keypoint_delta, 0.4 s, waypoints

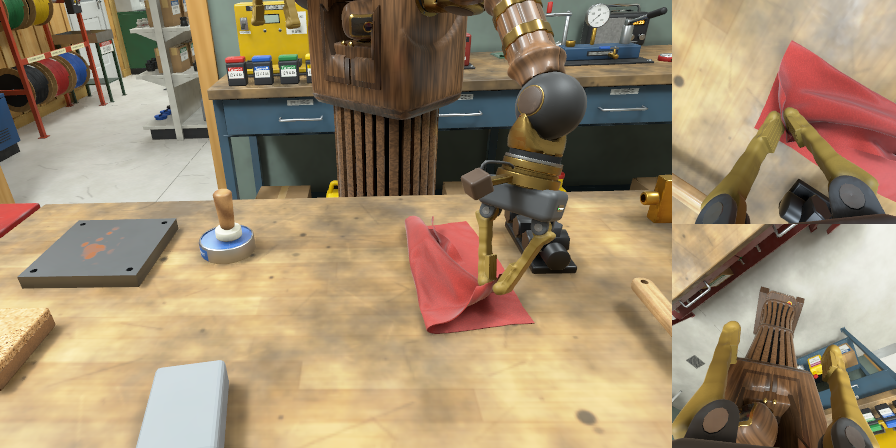R -124 86 1017, 0 100 0, -68 0 73, 100. L 180 341 478, -24 94 -24, -71 -1 70, 2. Camera 382, -2 47 88, 100 4 0

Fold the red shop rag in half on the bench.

R500500500499500501499500501 L445439509508502498519502498
